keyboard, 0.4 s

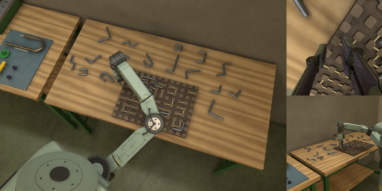R -157 1263 627, 1 100 0, 97 0 26, 28. Base. Camera 1332, -3 92 39, 100 3 0

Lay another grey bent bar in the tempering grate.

> a78 r1 w29 q16 z5
